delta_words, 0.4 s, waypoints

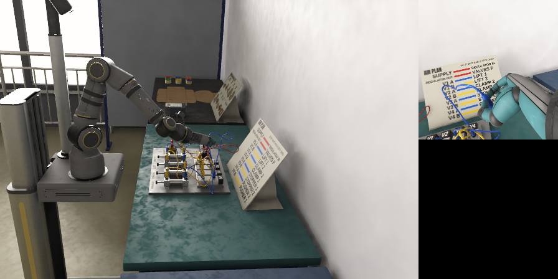R 27 576 1330, 34 59 73, 91 1 -42, 1, tips 16 28 90, 15 47 91, 6 38 53. Base. Camera 832, 2 39 92, 100 -6 0

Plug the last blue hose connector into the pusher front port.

R right 0 tipaway 0 close 1t501508497i502493496m500500500 B500500500
